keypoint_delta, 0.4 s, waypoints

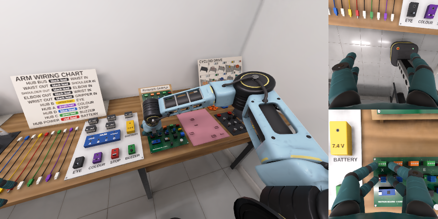R -65 453 377, -10 93 36, 96 0 28, 20, tips 19 -18 131, 19 18 131, -19 18 131, -19 -18 131. L -434 312 50, 0 100 0, 94 0 35, 112, tips 19 66 131, 19 -66 131, -19 -66 131, -19 66 131. Base. Camera 1303, 0 63 77, 100 0 0

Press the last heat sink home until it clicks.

R500502500504500502495500499t500502500i500498500m500493498r500507499 L500500500499500500499500500 B500500500
